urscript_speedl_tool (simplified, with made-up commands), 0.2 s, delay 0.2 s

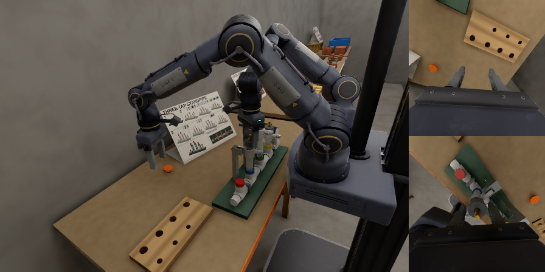R 137 400 717, 0 100 0, -34 0 94, 51. L -193 387 617, 0 100 1, -28 1 -96, 56. Base. Camera 628, -4 45 89, 100 9 0

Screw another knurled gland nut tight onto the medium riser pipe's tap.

right: speedl(in_tool([0.000, 0.000, 0.000, 0.00, 0.00, 0.00]), a=5)
right: rq_move(190)
left: speedl(in_tool([0.000, 0.000, 0.000, 0.00, 0.00, 0.00]), a=5)
left: rq_move(124)
set_base([0.000, 0.000, 0.00])
